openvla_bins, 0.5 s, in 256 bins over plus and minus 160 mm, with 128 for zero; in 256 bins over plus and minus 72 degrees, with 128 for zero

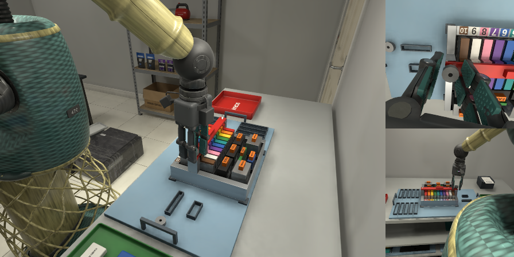R 2 55 613, 0 86 51, 63 -40 66, 32. Base. Camera 1372, -1 -86 -51

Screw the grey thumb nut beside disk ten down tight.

128 128 128 128 77 99 74 128 128 128
